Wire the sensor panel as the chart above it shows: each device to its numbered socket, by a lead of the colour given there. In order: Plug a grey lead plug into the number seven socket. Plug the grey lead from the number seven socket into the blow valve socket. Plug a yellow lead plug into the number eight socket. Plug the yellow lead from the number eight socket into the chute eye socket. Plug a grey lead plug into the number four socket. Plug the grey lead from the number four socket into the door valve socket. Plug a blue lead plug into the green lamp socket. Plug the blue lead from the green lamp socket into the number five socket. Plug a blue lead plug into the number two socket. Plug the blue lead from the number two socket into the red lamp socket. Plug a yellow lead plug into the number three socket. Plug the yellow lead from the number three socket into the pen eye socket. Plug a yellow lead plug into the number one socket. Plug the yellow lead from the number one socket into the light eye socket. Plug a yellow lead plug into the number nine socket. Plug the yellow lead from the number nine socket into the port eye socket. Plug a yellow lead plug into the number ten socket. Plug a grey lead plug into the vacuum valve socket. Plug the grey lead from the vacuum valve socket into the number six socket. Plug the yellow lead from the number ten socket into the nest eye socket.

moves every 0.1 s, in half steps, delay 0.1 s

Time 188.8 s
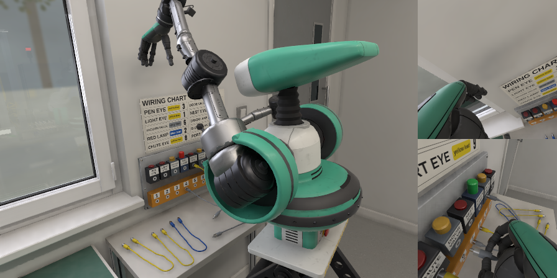C515 R495616547457586526571515569002t517534606i519557609m507545563r490543556l478542551e576547533 L454496495497600502579503439096t515512623i521394624m504394625r487393622l472396602e496506421

R489512513500502500500
R489504511
R494502508
hold
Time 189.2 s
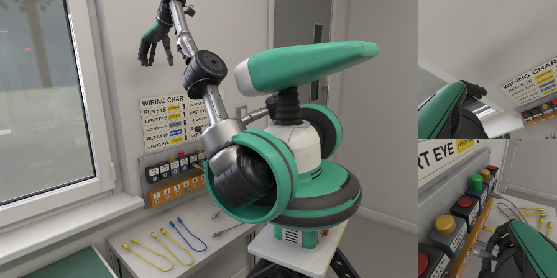C515 R493619550458587526572515568002t517534606i519557609m507545563r490543556l478542551e573547532 L454496495497600502579503439096t515512623i521394624m504394625r487393622l472396602e496506421

hold
R500498500
hold
hold
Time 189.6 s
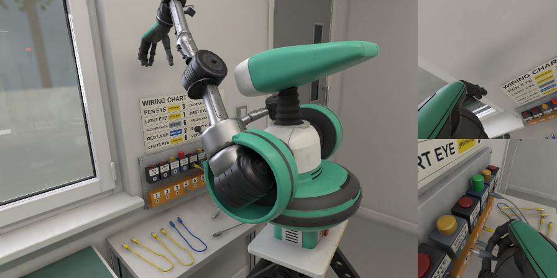C515 R492619550457587526572515568002t517534606i519557609m507545563r490543556l478542551e572547532 L454496495497600502579503439096t515512623i521394624m504394625r487393622l472396602e496506421

R500498502
R498500504
R498500504498502498500
R500500502
R500500504
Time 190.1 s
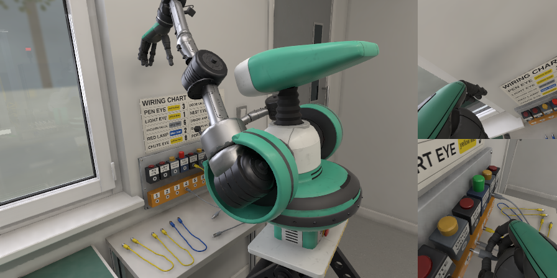C515 R492619551458587526572515568002t517534606i519557609m507545563r490543556l478542551e572547532 L454496495497600502579503439096t515512623i521394624m504394625r487393622l472396602e496506421

R498500506498502500500
R498500504
R498500504498502498500
R498500504
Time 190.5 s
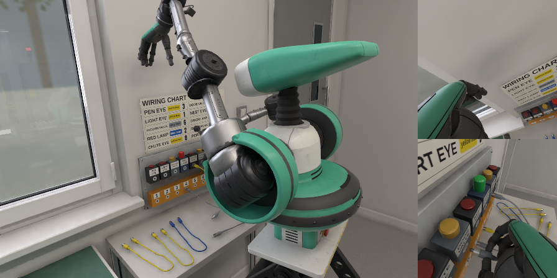C515 R492619552459588525573515567002t517534606i519557609m507545563r490543556l478542551e571547532 L454496495497600502579503439096t515512623i521394624m504394625r487393622l472396602e496506421

R498498504
R498498504
R496498504
R496500504
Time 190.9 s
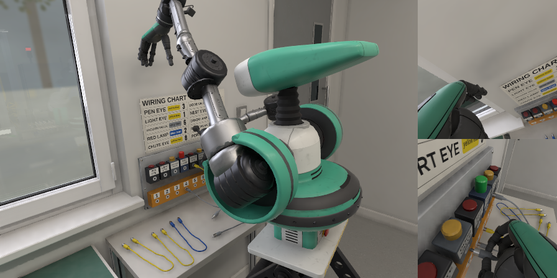C515 R491619553460588525574515566002t517534606i519557609m507545563r490543556l478542551e571547532 L454496495497600502579503439096t515512623i521394624m504394625r487393622l472396602e496506421

R496500504
hold
R498498504
R496498504
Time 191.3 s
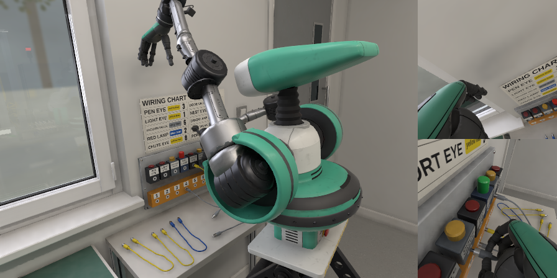C515 R491619553460588525574515566002t517534606i519557609m507545563r490543556l478542551e570547532 L454496495497600502579503439096t515512623i521394624m504394625r487393622l472396602e496506421

hold
R500500500t502511495i502489494
hold
hold
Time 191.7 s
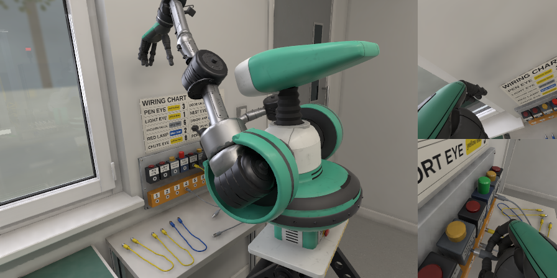C515 R490619553460588525574515566002t517534606i520557609m507545563r490543556l478542551e570547532 L455496495497600502579503439096t515512623i521394624m504394625r487393622l472396602e496506421

Ri500488493
hold
R496498498
Rt502512493i494486490
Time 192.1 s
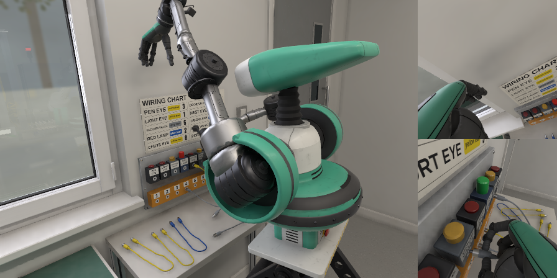C515 R491620554460588525574515566002t517534607i527557610m507545563r490543556l478542551e570547532 L455496496497600502579503439096t515512623i521394624m504394625r487393622l472396602e496506421

Rt503513492i493485489
Rt504515492i495483488
Rt505514493i500484489
Rt504509496i500488492m500500499r500500499
